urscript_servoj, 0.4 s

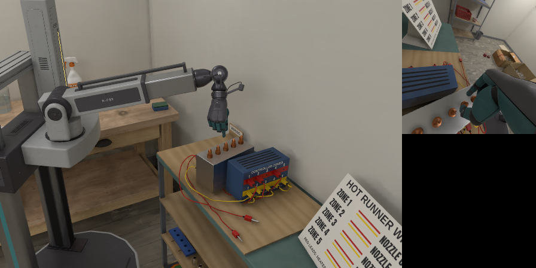R joints -11 101 172 -27 -101 107, 714 52 1111, 18 18 -97, -12 -97 -21, 9, tips 15 28 122, 15 68 123, 7 36 86, -8 31 78, -18 32 70. Torso joints 704. Base. Camera 802 -1381 1884, -11 87 -48, 99 14 1
servoj([-0.1935, 1.7592, 0.172, -0.4661, -1.7560, 1.8611])
rq_move(230)
set_thumb([0.015, 0.028, 0.122])
set_index([0.015, 0.068, 0.123])
set_middle([0.007, 0.036, 0.086])
set_ring([-0.008, 0.031, 0.078])
set_little([-0.018, 0.032, 0.070])
set_torso([0.704])
set_base([0.000, 0.000, 0.0000])

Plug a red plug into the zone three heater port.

servoj([-0.1946, 1.7601, 0.171, -0.4665, -1.7568, 1.8618])
rq_move(231)
set_ring([-0.008, 0.031, 0.077])
set_base([0.089, -0.023, -0.2036])
